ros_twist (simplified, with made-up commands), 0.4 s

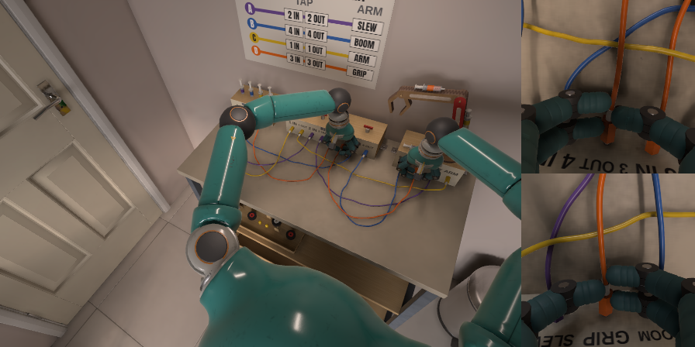R 641 -81 28, 15 5 -99, -4 100 5, 1, tips 0 -11 129, 12 6 131, -12 9 131. L 642 157 27, 10 -9 -99, -2 100 -9, 2, tips 0 11 129, 12 -6 131, -12 -10 131. Base. Camera -33 -37 826, 47 39 -79, 51 -85 -12

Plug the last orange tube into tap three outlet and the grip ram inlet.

right_twist: {linear: {x: 0.013, y: 0.000, z: -0.001}, angular: {x: 0.00, y: 0.00, z: 0.00}}
right_gripper: {position: 0.000}
right_thumb: {thumb_x: 0.000, thumb_y: 0.003, thumb_z: -0.001}
right_index: {index_x: 0.000, index_y: -0.006, index_z: -0.003}
right_middle: {middle_x: 0.000, middle_y: -0.003, middle_z: 0.000}
left_twist: {linear: {x: 0.013, y: 0.000, z: 0.001}, angular: {x: 0.00, y: 0.00, z: 0.00}}
left_gripper: {position: 0.000}
left_thumb: {thumb_x: 0.000, thumb_y: 0.000, thumb_z: 0.000}
left_index: {index_x: 0.000, index_y: 0.000, index_z: 0.000}
left_middle: {middle_x: 0.000, middle_y: 0.000, middle_z: 0.000}
cmd_vel: {linear: {x: 0.000, y: 0.000}, angular: {z: 0.000}}
